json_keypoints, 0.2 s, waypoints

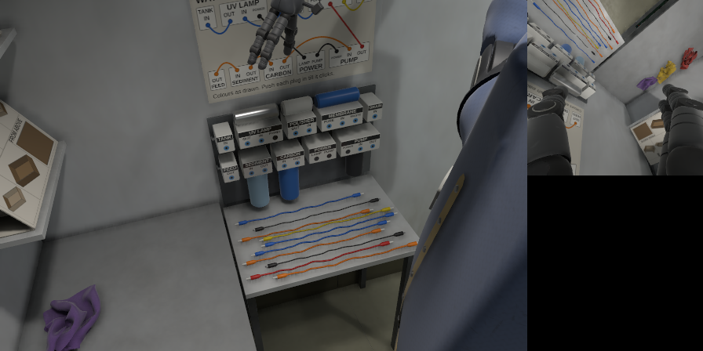R 615 -511 1449, 29 21 -93, 4 97 23, 152, tips 0 -92 177, 15 90 178, -15 90 178. Base. Camera 155 474 1883, 38 -70 -61, -91 -41 -9
{"arm": {"points": [579.4, -535.9, 1561.2, 611.6, -594.7, 1429.6, 617.7, -427.1, 1468.9], "thumb": [0.0, -91.8, 176.7], "index": [15.2, 90.2, 178.2], "middle": [-15.2, 90.2, 178.2]}, "base": [0.0, 0.0, 0.000]}

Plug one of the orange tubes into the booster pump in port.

{"arm": {"points": [575.4, -553.7, 1544.5, 607.8, -612.8, 1413.1, 614.3, -445.1, 1452.2], "thumb": [0.0, -91.7, 176.7], "index": [15.2, 90.1, 178.2], "middle": [-15.2, 90.1, 178.2]}, "base": [0.1, 0.1, 0.001]}
